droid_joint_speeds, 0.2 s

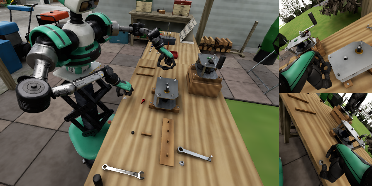R joints 78 60 -95 137 41 -56 49, 362 -65 874, 0 0 -100, 76 65 0, 14, tips 17 27 106, 17 67 108, 7 44 75, -10 40 67, -22 39 60. L joints 87 49 -74 109 56 -77 73, 557 127 1018, 3 -20 -98, -99 -17 0, 22, tips 16 -21 107, 17 -71 108, 6 -45 63, -10 -43 56, -22 -42 51. Torso joints 257. Base. Camera 662 -687 1447, -24 74 -62, 93 35 5

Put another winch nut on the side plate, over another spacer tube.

[-0.07, -0.02, -0.03, -0.05, -0.09, 0.05, 0.01, 0.86, 0.000, 0.000, 0.000, 0.000, 0.000, 0.000, 0.000, 0.000, 0.000, 0.000, 0.000, 0.000, 0.000, 0.000, 0.000, 0.04, -0.54, -0.03, -0.36, -0.14, -0.12, 0.12, 0.93, 0.000, 0.000, 0.000, 0.000, 0.000, 0.000, 0.000, 0.000, 0.000, 0.000, 0.000, 0.000, 0.000, 0.000, 0.000, -0.001, 0.000, 0.000, 0.00]
